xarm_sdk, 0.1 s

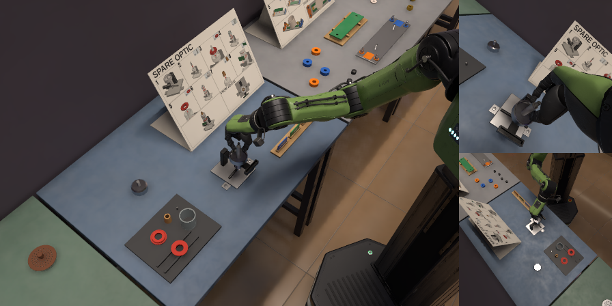R 469 -382 140, 0 0 -100, 59 -81 0, 8, tips 10 29 125, 21 60 126, 7 45 70, -10 41 62. Base. Camera 770 362 1157, -21 -57 -79, -94 35 0
arm.set_servo_cartesian([468.6, -382.1, 140.1, -179.9, 0.1, 35.8])
arm.set_gripper_position(70)
arm.move_thumb(9.6, 29.3, 124.6)
arm.move_index(21.1, 59.9, 125.7)
arm.move_middle(6.8, 44.6, 69.9)
arm.move_ring(-10.0, 41.1, 61.6)
base.move(0.0, 0.0, 0.0)

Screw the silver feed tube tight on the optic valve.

arm.set_servo_cartesian([468.6, -382.1, 140.1, -179.8, 0.0, 35.8])
arm.set_gripper_position(0)
arm.move_thumb(3.6, 36.3, 123.6)
arm.move_index(27.1, 53.9, 124.7)
arm.move_middle(6.8, 44.5, 69.0)
arm.move_ring(-10.0, 41.1, 61.7)
